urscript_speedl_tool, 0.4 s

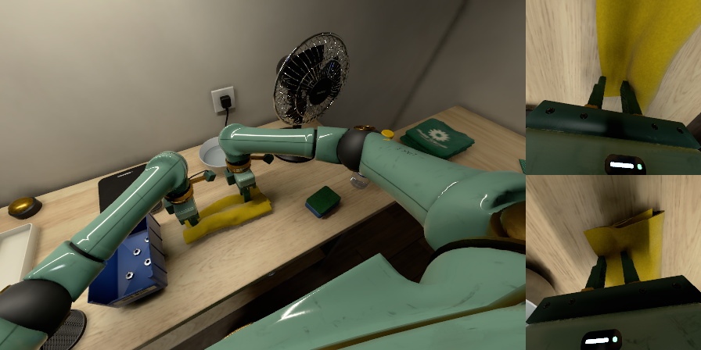R -57 538 368, 7 99 -13, 42 -14 -90, 27. L -203 540 284, 2 100 -4, 43 -5 -90, 27. Base. Head -25 50. Camera 556, 0 77 64, 100 0 0

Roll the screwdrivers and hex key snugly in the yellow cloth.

speedl(in_tool([0.001, 0.009, 0.004, -0.01, -0.01, 0.00]), a=5) # right
rq_move(212) # right
speedl(in_tool([-0.001, 0.011, 0.001, 0.00, 0.00, 0.02]), a=5) # left
rq_move(210) # left
set_base([0.000, 0.000, 0.000])
set_head([0.00, 0.00])
